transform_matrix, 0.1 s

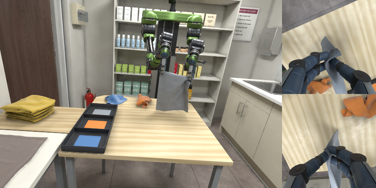R 689 -151 306, 13 -3 -99, -98 17 -14, 0, tips 0 -6 146, 12 4 146, -12 5 148. L 712 38 278, 13 -2 -99, 86 -50 13, 0, tips 0 8 145, 12 -7 146, -12 -6 147. Base. Camera 1784 -359 534, -94 7 -34, 4 100 8
right matrix: -0.175 -0.975 0.135 0.689 -0.985 0.173 -0.030 -0.151 0.006 -0.138 -0.990 0.306; gripper: 0.000; thumb: 0.000 -0.006 0.146; index: 0.012 0.004 0.146; middle: -0.012 0.005 0.148
left matrix: 0.501 0.855 0.134 0.712 0.864 -0.503 -0.024 0.038 0.047 0.128 -0.991 0.278; gripper: 0.000; thumb: 0.000 0.008 0.145; index: 0.012 -0.007 0.146; middle: -0.012 -0.006 0.147
base: 0.000 0.000 0.000

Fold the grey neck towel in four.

right matrix: -0.175 -0.975 0.135 0.685 -0.984 0.173 -0.030 -0.152 0.006 -0.138 -0.990 0.303; thumb: 0.000 0.021 0.129; index: 0.012 -0.015 0.136; middle: -0.012 -0.018 0.135
left matrix: 0.501 0.855 0.134 0.707 0.864 -0.503 -0.024 0.037 0.047 0.128 -0.991 0.258; thumb: 0.000 -0.018 0.130; index: 0.012 0.013 0.136; middle: -0.012 0.015 0.136
